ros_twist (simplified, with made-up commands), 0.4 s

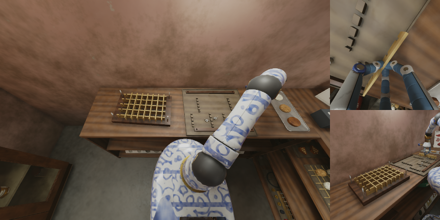R 474 -437 48, 0 0 -100, 0 -100 0, 0, tips 0 -11 146, 4 4 145, -5 5 145. Base. Head 0 57. Camera 10 151 728, 54 0 -84, 0 -100 0

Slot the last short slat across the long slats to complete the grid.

twist: {linear: {x: 0.001, y: 0.034, z: 0.147}, angular: {x: 0.00, y: 0.00, z: 0.00}}
gripper: {position: 0.044}
thumb: {thumb_x: 0.000, thumb_y: 0.000, thumb_z: 0.000}
index: {index_x: -0.004, index_y: 0.000, index_z: -0.004}
middle: {middle_x: 0.000, middle_y: 0.000, middle_z: 0.000}
cmd_vel: {linear: {x: 0.000, y: 0.000}, angular: {z: 0.000}}
head: {pan: 0.00, tilt: 0.00}
